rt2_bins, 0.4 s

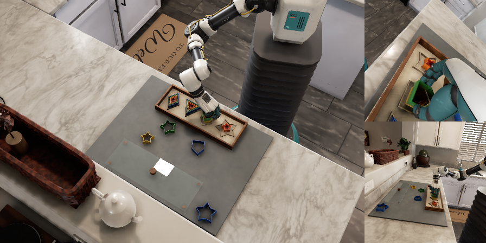R 392 -315 69, -1 -1 -100, 40 92 -1, 43, tips 15 18 124, 24 76 125, 7 76 125, -10 42 56, -22 42 51. Base. Camera 1430 -257 1642, -52 -9 -85, -18 98 1

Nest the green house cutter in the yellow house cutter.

0 127 128 115 128 128 128 179 128 128 128 128 128 128 128 128 128 128 128 128 128 128 128 128 128 128
